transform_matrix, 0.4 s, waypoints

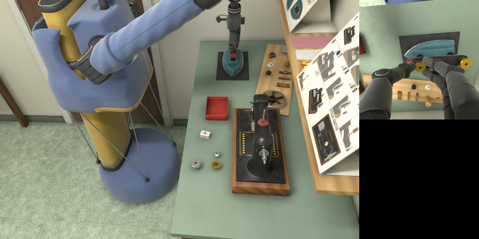R 602 180 935, 0 0 -100, 6 100 0, 14, tips 0 -19 175, 15 17 177, -15 19 177. Base. Camera 702 -1211 1801, -21 68 -70, 97 21 -9
matrix: -0.998 0.056 -0.004 0.602 0.056 0.998 -0.003 0.180 0.004 -0.003 -1.000 0.935; gripper: 0.014; thumb: 0.000 -0.019 0.175; index: 0.015 0.017 0.177; middle: -0.015 0.019 0.177
base: 0.000 0.000 0.000

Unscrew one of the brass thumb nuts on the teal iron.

matrix: -0.734 -0.679 -0.003 0.603 -0.679 0.734 0.004 0.181 -0.001 0.005 -1.000 0.937; gripper: 0.000; thumb: 0.000 0.004 0.164; index: 0.015 0.000 0.170; middle: -0.015 0.001 0.169
